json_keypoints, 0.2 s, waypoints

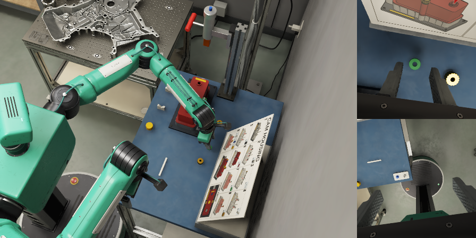R 501 -18 524, 0 0 -100, 0 -100 0, 110. L 627 417 64, 21 0 -98, 0 -100 0, 42. Base. Camera 747 -351 1672, -16 45 -88, 94 34 1
{"right": {"points": [501.1, -17.3, 643.5, 500.9, 47.5, 523.4, 500.9, -82.5, 523.7]}, "left": {"points": [601.2, 416.9, 181.0, 626.8, 385.6, 63.8, 626.8, 447.8, 63.7]}, "base": [0.0, 0.0, 0.000]}

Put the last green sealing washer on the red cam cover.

{"right": {"points": [501.0, -17.5, 643.5, 500.9, 47.3, 523.4, 500.9, -82.7, 523.6]}, "left": {"points": [600.7, 417.6, 180.1, 626.4, 385.8, 63.1, 626.4, 448.0, 62.7]}, "base": [-0.1, 0.0, 0.000]}
